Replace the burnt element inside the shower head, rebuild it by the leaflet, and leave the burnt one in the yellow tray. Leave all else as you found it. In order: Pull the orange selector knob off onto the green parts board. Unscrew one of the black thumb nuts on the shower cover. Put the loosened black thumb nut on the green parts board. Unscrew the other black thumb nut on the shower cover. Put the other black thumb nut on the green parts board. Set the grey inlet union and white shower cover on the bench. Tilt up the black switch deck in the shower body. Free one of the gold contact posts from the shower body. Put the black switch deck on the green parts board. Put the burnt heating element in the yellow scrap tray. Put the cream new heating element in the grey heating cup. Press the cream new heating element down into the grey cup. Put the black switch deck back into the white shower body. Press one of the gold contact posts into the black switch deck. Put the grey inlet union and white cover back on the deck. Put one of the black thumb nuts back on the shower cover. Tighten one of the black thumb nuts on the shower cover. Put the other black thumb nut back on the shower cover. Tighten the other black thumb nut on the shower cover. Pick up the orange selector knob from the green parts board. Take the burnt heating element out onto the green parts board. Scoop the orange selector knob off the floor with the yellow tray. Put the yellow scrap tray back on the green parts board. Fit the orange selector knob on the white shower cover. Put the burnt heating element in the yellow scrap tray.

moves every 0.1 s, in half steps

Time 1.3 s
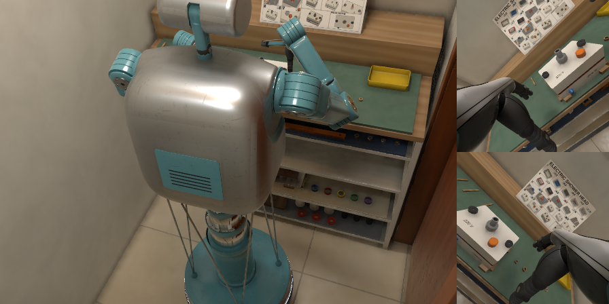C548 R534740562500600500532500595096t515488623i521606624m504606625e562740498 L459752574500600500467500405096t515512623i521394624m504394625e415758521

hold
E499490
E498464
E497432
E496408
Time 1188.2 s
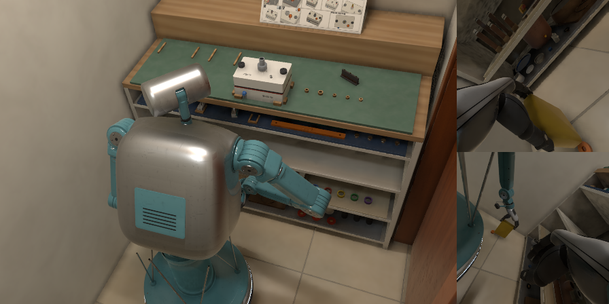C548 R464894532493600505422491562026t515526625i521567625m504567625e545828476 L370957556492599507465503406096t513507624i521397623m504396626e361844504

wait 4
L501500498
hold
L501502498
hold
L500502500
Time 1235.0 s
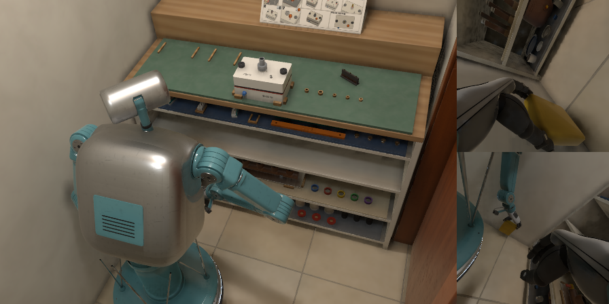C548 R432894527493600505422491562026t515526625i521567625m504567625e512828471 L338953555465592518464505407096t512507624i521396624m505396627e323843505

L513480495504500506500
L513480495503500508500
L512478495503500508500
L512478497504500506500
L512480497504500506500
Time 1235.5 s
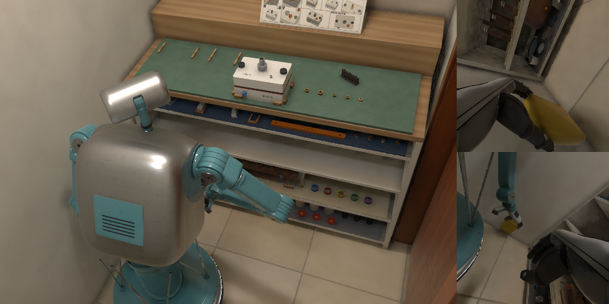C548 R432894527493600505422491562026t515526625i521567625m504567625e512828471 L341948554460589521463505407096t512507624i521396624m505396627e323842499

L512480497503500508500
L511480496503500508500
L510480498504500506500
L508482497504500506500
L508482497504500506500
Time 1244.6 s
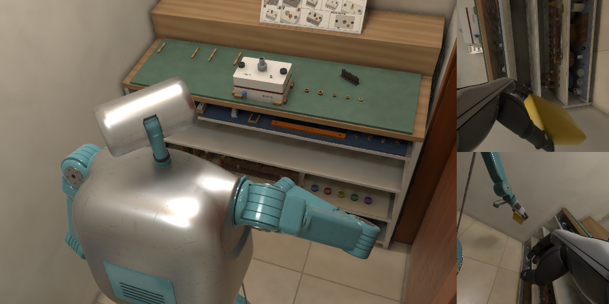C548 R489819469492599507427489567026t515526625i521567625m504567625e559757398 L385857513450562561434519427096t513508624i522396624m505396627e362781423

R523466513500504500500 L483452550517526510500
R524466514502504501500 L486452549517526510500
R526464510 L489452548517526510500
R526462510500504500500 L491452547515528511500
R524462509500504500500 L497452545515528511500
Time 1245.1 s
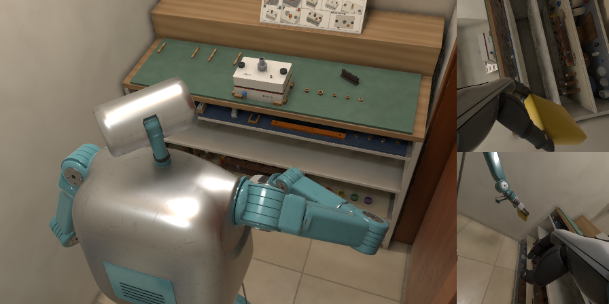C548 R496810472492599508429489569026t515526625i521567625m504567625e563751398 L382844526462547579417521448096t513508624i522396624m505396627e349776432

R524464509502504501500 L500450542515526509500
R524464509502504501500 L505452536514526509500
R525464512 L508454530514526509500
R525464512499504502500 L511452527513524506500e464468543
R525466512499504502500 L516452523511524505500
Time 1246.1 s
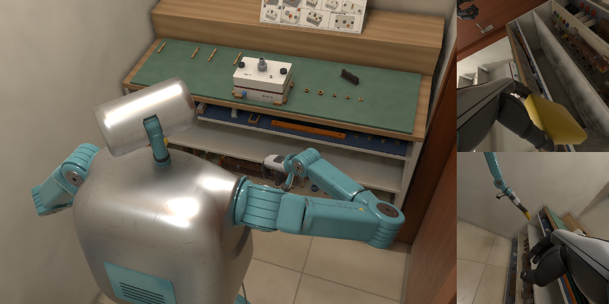C548 R509791477491599510434487574026t515526625i521567625m504567625e570739396 L393820540497526597402520491096t513508624i522396624m505396627e335763450

R512460512 L550442512512522493500
R507458514500504500500 L552438516515524492500
R504458515 L551436518516524490500
R501460516502504501500 L551432513516524490500
R501460516 L550428506516526490500
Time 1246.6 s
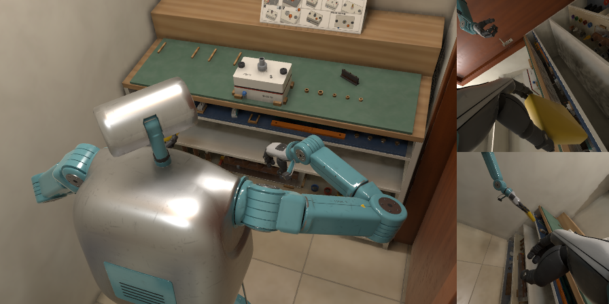C548 R510781481491599511436486576026t515526625i521567625m504567625e571736398 L407803544518513597405528514096t513508624i522396624m505397627e334759459

R501460516501502503500 L548430501515528492500
R500460518499502502500 L547434498515528492500
R500456518500504500500 L545436494514528493500
R500454518 L543438494513528495500t500478503i501511502m499514500
R504456515502504501500 L540442495512528497500
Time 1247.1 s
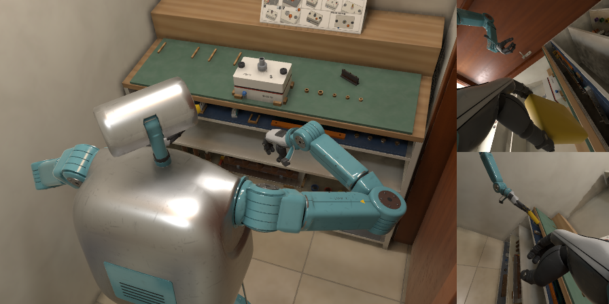C548 R511770485491599511438486577026t515526625i521567625m504567625e571735403 L420785543542499591413530540096t513508624i522396624m505397627e334753467

R504458515 L539446496511528496500
R502460514500504500500 L537450497511526501500
R499460515 L531454499510522502500e506472534
R501458516502504501500 L527458499510522502500
R505458518 L527458499508520502500
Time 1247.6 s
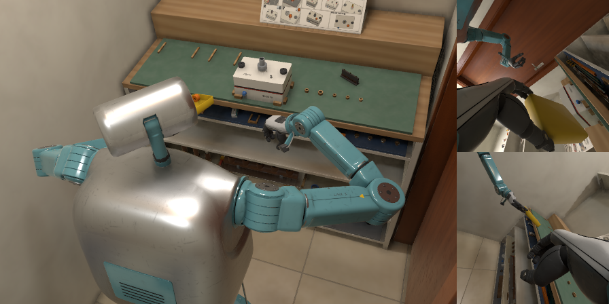C548 R511759489491599512441485579026t515526625i521567625m504567625e571732407 L429772542561492579425525561096t513507624i522396624m505397627e335747475

R503460517 L529460496507520503500
R500460518500504500500 L531460495507520503500
R500460518 L530460497509518504500
R499462517502504501500 L530460501510516502500
R499460515 L530462501507516503500
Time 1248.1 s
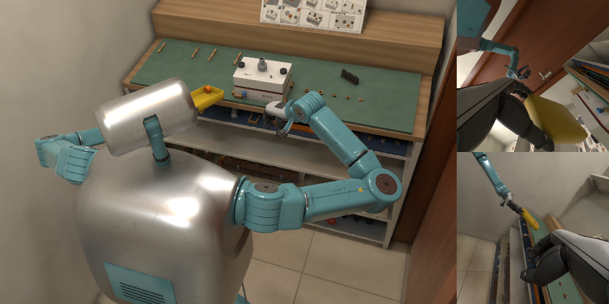C548 R512749494491599513443484581026t515526625i521567625m504567625e570729414 L437762541573488567435518574096t513507624i522396624m505397627e338743482

R499458515500504500500 L529464498505516503500
R501458516500504500500 L529464496507516503500
R501460516 L529462496507516503500
R501460516502504501500 L530462497507514503500
R497460516 L530464497507512503500
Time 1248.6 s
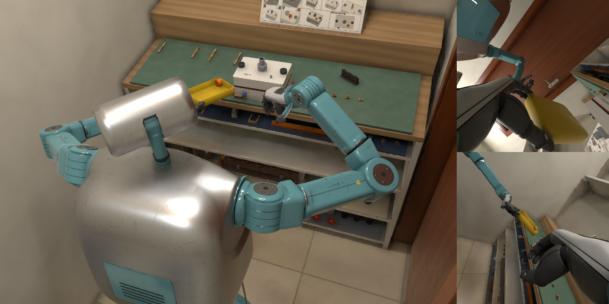C548 R512738498491599514446483582026t515526625i521567625m504567625e569726420 L445753539582487555446511583096t513507624i522396624m505397627e342739487

R492460516500504500500 L529466496507512503500
R490462517500506500500 L526466497505512503500
R489462519500506500500e491476529 L525466498505512503500
R491462520500506500500 L523468498505510503500
R491462518 L524470496505510503500
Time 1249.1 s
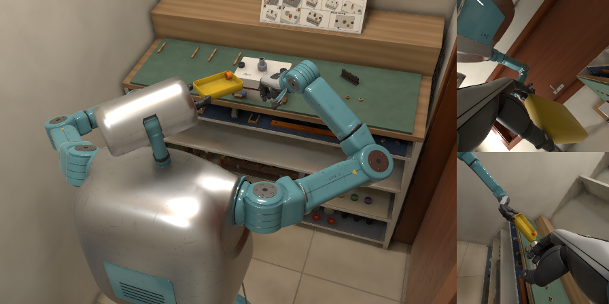C548 R509728503491599514450483585026t515526625i521567625m504567625e566720428 L453744538588487546454505589096t513507624i522396624m505397627e346735493

R490462517500504500500 L522474495505508503500
R489462519500506500500 L521476497505508503500
R487464518500506500500 L517476497505508503500
R489468515 L514476498505506503500
R493474510502502501500 L513480495504506502500
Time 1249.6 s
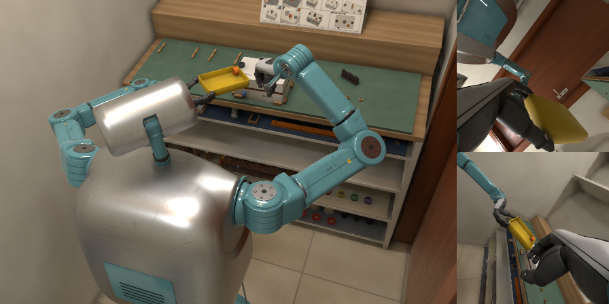C548 R507718507492599514453484587026t515526625i521567625m504567625e562715435 L458738537591488539461500592096t513507624i522396624m505397627e350732496

R496486505502502501500 L508488497
hold
R500500500
L500500500
hold
E493499
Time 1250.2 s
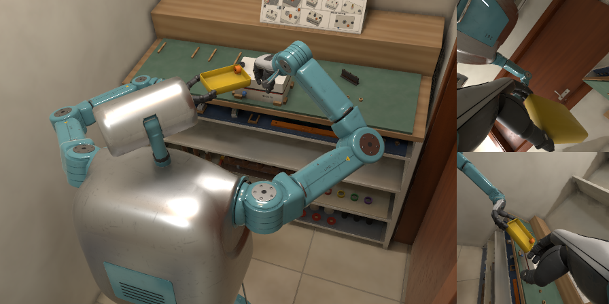C548 R506717508492599515454483587026t515526625i521567625m504567625e562714436 L459736537592488538462499593096t513507624i522396624m505397627e351731497

E471494
Lt500478503i499510503 E438487
E405480
E380475
E368473
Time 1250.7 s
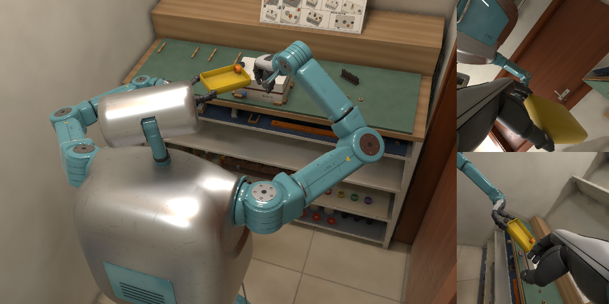C548 R506717508492599515454483587026t515526625i521567625m504567625e562714436 L459736537592488538462499593096t513507624i521395624m504396627e351731497

E371474
E388477
E419483
hold
hold
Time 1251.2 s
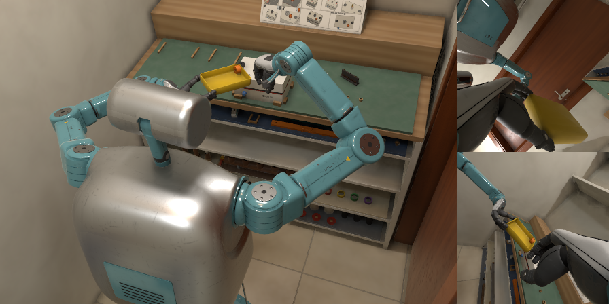C548 R506717508492599515454483587026t515526625i521567625m504567625e562714436 L459736537592488538462499593096t513507624i521395624m504396627e351731497

hold
hold
hold
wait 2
B502500500
B509500500
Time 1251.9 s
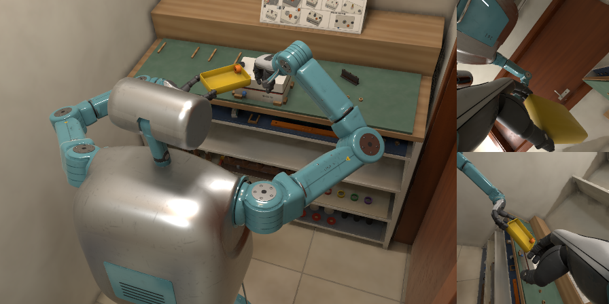C548 R506716508492598515454483587026t515526625i521567625m504567625e562714436 L459736537592488538462499593096t513507624i521395624m504396627e351731497

B520500501
B532499501
B542499501
B550498501
B557498501
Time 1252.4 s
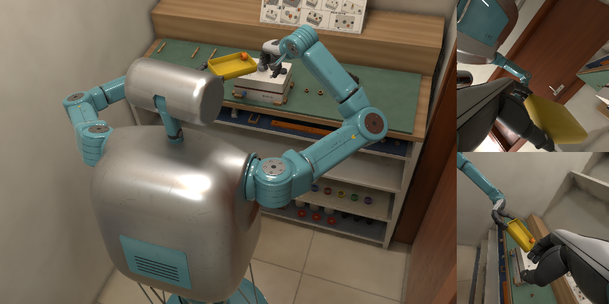C548 R513716528492598515454483587026t515526625i521567625m504567625e568714453 L466736557592488538462499592096t513507624i521395624m504396627e357731514

Lt499478503i500511502 B562498502
B565498502
B565498502
B563498501
B559498501
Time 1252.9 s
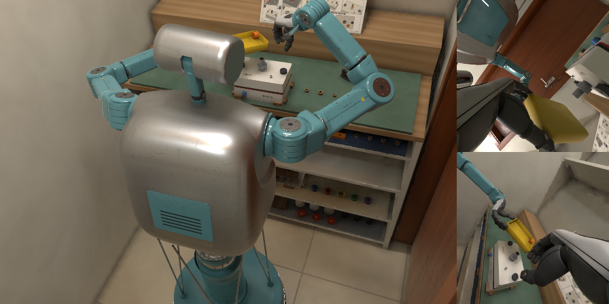C548 R525717562491599515453483587026t515526625i521567625m504567625e581714487 L478736590591488538461499592096t513507624i521396624m504396627e369731546

B553498501
B546498501
B536499501
B525499501
B514499501
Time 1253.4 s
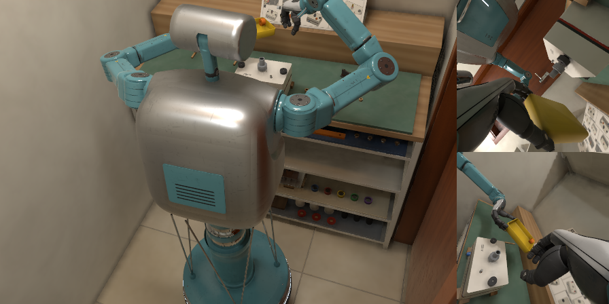C548 R532717581491599515453483586026t515526625i521567625m504567625e589714509 L485737609591488539461499592096t513507624i521396624m504396627e377731567

Lt498478503
hold
hold
hold
hold
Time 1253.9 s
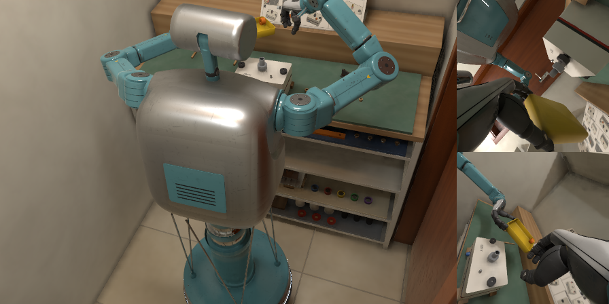C548 R532717581491599515453483586026t515526625i521567625m504567625e589714510 L485736609591488539461499592096t512507624i521396624m504396627e377731568

hold
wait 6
Rt500499500i500503501
Rt499488502i500516501m500508501
Rt496466499i500539496m500528499
Rt500448489i500548488m500546492
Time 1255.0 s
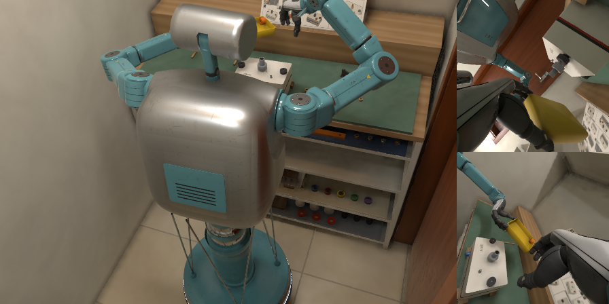C548 R532717581491599515453483586066t513507626i521592625m504583626e589714510 L485736609591488539461499592096t512507624i521396624m504396627e377731568

Rt501451482i500543485m500549486
Rt501467483i500529484m500538483
Rt500485489m500521488
Rt500493494
Rt501497496
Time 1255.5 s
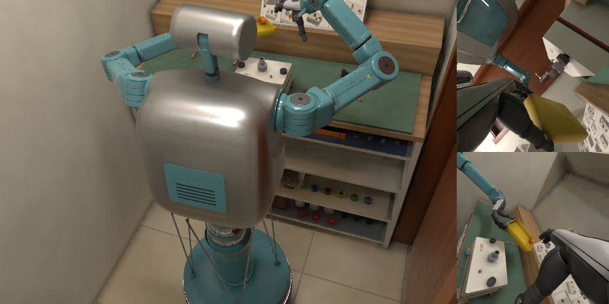C548 R532717581491599515453483586096t515465608i521629607m504630608e589714510 L485736609591488539461499592096t512507624i521396624m504396627e377731568

R499500503t501505504i500496504m500495504
R495500507497500499500t500512509i500490509m500489509
R489500514i500489509m500489509 L502500499
R486500521495500498500t500508506i500493505m500495504 L502502499499500498500
R485502523495502498500t500503501i500496501m500500499 L504502498
